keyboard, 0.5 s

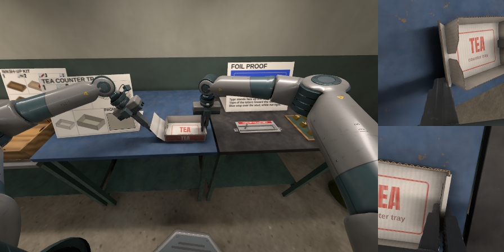R 83 494 502, 0 100 0, 100 0 4, 6. L -188 437 449, 50 87 2, 87 -50 4, 0. Base. Head 6 43. Camera 511, 0 68 73, 100 0 0

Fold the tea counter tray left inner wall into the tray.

R> x1 L> d52 r15 w24 k1 j20 z30
